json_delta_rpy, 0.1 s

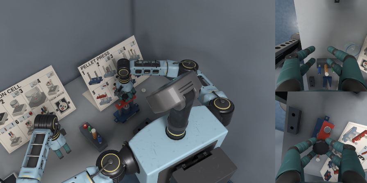R 503 -20 155, 0 0 -100, 80 60 0, 19, tips 20 -17 129, 19 18 130, -19 19 130, -19 -20 130. L 331 381 202, 0 0 -100, 97 26 0, 30, tips 19 23 131, 19 -23 131, -19 -23 131, -19 23 131. Base. Camera -254 312 1165, 57 -31 -76, -48 -88 0

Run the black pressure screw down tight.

{"right": {"position": {"x": 0.3, "y": 0.4, "z": 0.0}, "rotation": {"roll": 0.0, "pitch": 0.0, "yaw": -8.0}, "grip": 0.04, "index": {"index_x": 0.0, "index_y": -1.1, "index_z": -0.7}, "ring": {"ring_x": 0.0, "ring_y": 2.0, "ring_z": -1.8}}}
